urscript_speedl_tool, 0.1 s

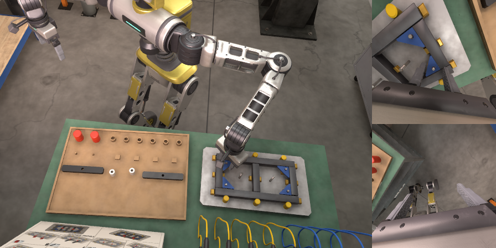R -461 806 804, 0 100 0, -75 0 66, 110. L 206 976 432, 0 100 0, -64 0 77, 42. Base. Camera 1032, 5 85 52, 100 -6 0

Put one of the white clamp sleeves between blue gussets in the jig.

speedl(in_tool([0.000, 0.000, 0.000, 0.00, 0.00, 0.00]), a=5) # right
rq_move(0) # right
speedl(in_tool([0.007, 0.002, -0.030, 0.00, 0.00, 0.00]), a=5) # left
rq_move(147) # left
set_base([0.000, 0.000, 0.00])
